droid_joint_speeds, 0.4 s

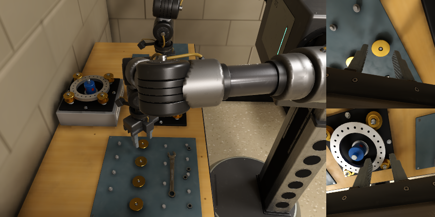R joints 103 12 -113 106 -67 6 -1, 478 -95 110, 0 1 -100, 7 -100 -1, 36. L joints 95 21 -118 96 -63 1 123, 524 178 38, 1 0 -100, -66 -75 0, 50. Torso joints 730. Base. Camera 399 752 727, 7 -73 -68, -100 -10 0

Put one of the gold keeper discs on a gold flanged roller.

[0.05, 0.11, -0.01, 0.13, -0.01, 0.00, -0.13, 0.68, 0.00, 0.00, 0.00, 0.00, 0.00, 0.00, 0.00, 0.55, 0.000, 0.000, 0.000, 0.000]
